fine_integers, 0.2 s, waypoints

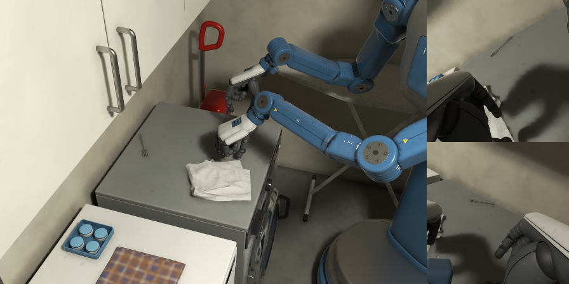R 522 -534 976, 17 18 -97, 76 -65 1, 30, tips 21 30 177, 22 102 178, 9 62 106, -14 57 94, -30 55 85. L 638 -400 891, 0 -1 -100, -91 41 -1, 25, tips 21 -34 177, 22 -98 178, 9 -62 106, -14 -57 94, -30 -56 84. Camera 1300 740 2044, -35 -68 -64, -89 46 0
52215,-53440,97597,-27468,-12749,-3511,3014,2117,3038,17684,2157,10191,17759,914,6173,10558,-1398,5669,9417,-2987,5546,8484,63830,-39969,89108,17070,-26368,113,2458,2109,-3445,17673,2196,-9841,17824,851,-6226,10595,-1412,-5706,9359,-3011,-5577,8437

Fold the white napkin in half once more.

52217,-53453,97572,-27467,-12745,-3511,3036,2126,3047,17701,2146,10181,17754,899,6208,10513,-1479,5674,9379,-3000,5498,8457,64387,-39596,88076,17116,-26417,17,2473,2121,-3422,17676,2123,-9893,17840,836,-6206,10583,-1420,-5705,9372,-2977,-5581,8441
